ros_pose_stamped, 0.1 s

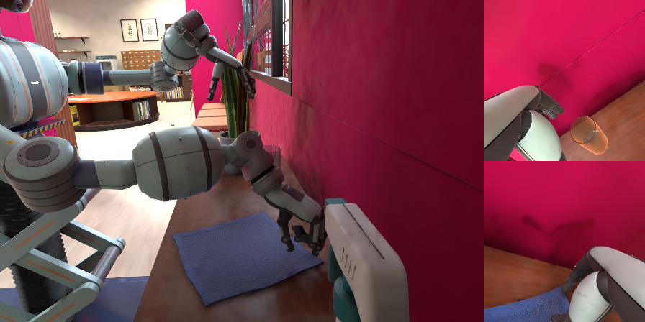R 745 -332 630, 2 -2 -100, 90 -43 3, 20, tips 15 22 124, 16 71 125, 6 44 74, -10 40 66. L 624 58 886, 0 0 -100, -100 0 0, 96, tips 15 12 123, 21 -106 124, 4 -106 125, -13 -107 122. Camera 616 -838 974, 3 95 -31, 100 -5 -4
right_pose: {position: {x: 0.7451, y: -0.3317, z: 0.6301}, orientation: {x: 0.845, y: 0.535, z: 0.004, w: 0.014}}
right_gripper: {position: 0.0198}
right_thumb: {thumb_x: 0.0151, thumb_y: 0.0223, thumb_z: 0.1243}
right_index: {index_x: 0.0155, index_y: 0.0706, index_z: 0.1252}
right_middle: {middle_x: 0.0061, middle_y: 0.0437, middle_z: 0.0743}
right_ring: {ring_x: -0.0100, ring_y: 0.0402, ring_z: 0.0662}
left_pose: {position: {x: 0.6241, y: 0.0576, z: 0.8859}, orientation: {x: -0.708, y: 0.707, z: 0.001, w: 0.000}}
left_gripper: {position: 0.0960}
left_thumb: {thumb_x: 0.0151, thumb_y: 0.0120, thumb_z: 0.1231}
left_index: {index_x: 0.0211, index_y: -0.1057, index_z: 0.1242}
left_middle: {middle_x: 0.0040, middle_y: -0.1062, middle_z: 0.1253}
left_ring: {ring_x: -0.0125, ring_y: -0.1069, ring_z: 0.1215}

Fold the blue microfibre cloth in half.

right_pose: {position: {x: 0.7466, y: -0.3313, z: 0.6177}, orientation: {x: 0.845, y: 0.535, z: 0.007, w: 0.013}}
right_gripper: {position: 0.0197}
right_thumb: {thumb_x: 0.0152, thumb_y: 0.0221, thumb_z: 0.1243}
right_index: {index_x: 0.0154, index_y: 0.0709, index_z: 0.1253}
right_middle: {middle_x: 0.0060, middle_y: 0.0437, middle_z: 0.0744}
right_ring: {ring_x: -0.0102, ring_y: 0.0402, ring_z: 0.0668}
left_pose: {position: {x: 0.6237, y: 0.0576, z: 0.8861}, orientation: {x: -0.708, y: 0.707, z: 0.000, w: 0.000}}
